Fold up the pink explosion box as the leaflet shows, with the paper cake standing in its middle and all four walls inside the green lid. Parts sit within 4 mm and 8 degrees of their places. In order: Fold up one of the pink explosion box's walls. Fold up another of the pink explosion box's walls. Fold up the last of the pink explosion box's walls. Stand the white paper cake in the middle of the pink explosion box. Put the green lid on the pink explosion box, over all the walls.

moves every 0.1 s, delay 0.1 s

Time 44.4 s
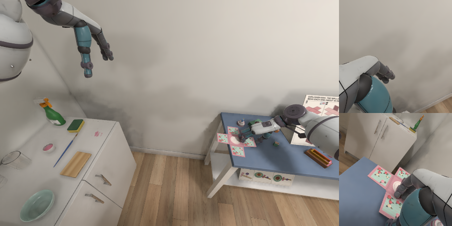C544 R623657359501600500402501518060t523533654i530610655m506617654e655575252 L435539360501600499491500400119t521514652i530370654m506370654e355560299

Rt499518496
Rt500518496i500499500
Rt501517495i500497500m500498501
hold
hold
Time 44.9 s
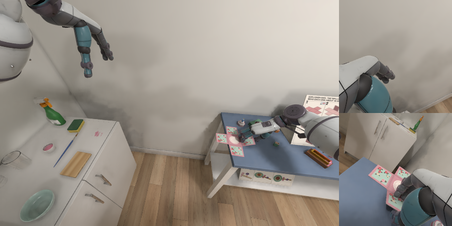C544 R623657359500600500402500518038t522555650i530611654m506616654e655576251 L435539360501600499491500400119t521514652i530370654m506370654e355560299

hold
hold
R501504500499500497500t501504499
R501501500498500492500t503510496
R500499500497500487500t504515493
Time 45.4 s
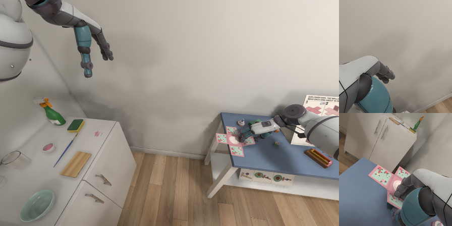C544 R623657359501600500402501518034t522560648i530611654m506616655e655576252 L435539360501600499491500400119t521514652i530370654m506370654e355560299

R501497499496500483500t504514493e502488507
R503496499496500480500t504510494
R506497499496500479500t502504497
R507497498496500479500t500496501
R507498498496500480500
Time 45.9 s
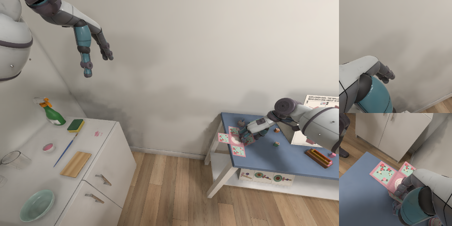C544 R625653359530595495406531517022t526572642i530613654m506615655e655570255 L435539359501600499491499400119t521514652i530370654m506370654e355560299

R505499499496500481500t497487507
R502499500497500482500t497485508
R501499500497500484500t496485507i500499500m500502500
R500500500498500489500t498492504
R501501500t500502500i500501500
